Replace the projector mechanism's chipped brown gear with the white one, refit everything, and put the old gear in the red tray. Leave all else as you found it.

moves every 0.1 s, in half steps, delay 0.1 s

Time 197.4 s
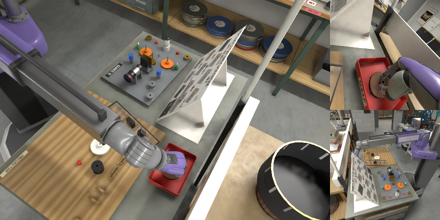C556 R520702328500600500598500519013t515533622i524561623m506561623r492528565l483531557e472649333

Rt500492500i500510500m500508500r500500503l500499503
Ri500511500m500509500l499500505
Ri500507500m500505500r499502507l499501510
Ri500501500r499501506
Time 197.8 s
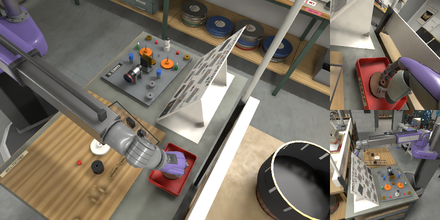C556 R520702328500600500598500519029t515526622i524571623m506570623r492528568l482531560e472649333

R494486500r500501505l500501504
R490466501r500501503l500501502
R469446508r500501503l500501502
R437438521r499501504l500501505
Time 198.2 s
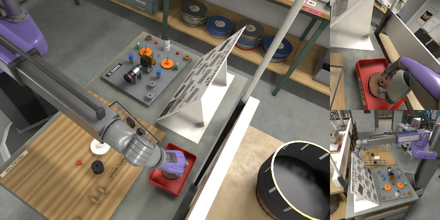C556 R519698328500600500598500519030t515525622i524570623m506570623r492530575l482532566e472647333

R408450529
R392472532r500501501l500500501
R386492533l500500501
R383498537
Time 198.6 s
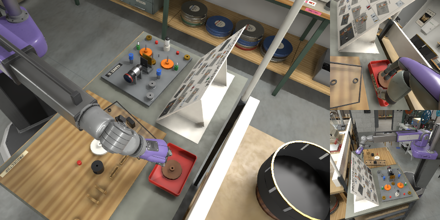C556 R502690333500600499598500519030t515525622i524570623m506570623r491531578l482532570e457639339

R381498539
R383498537
R380498535502502502500
R382498535
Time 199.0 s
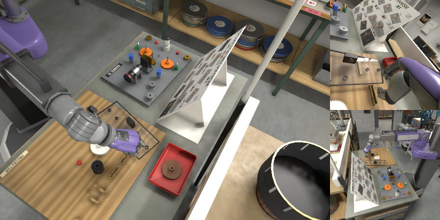C556 R479690341500600499598500519030t515525622i524570623m506570623r492531578l481532570e436639347

R388502533
R396510526
R419520518
R449528510
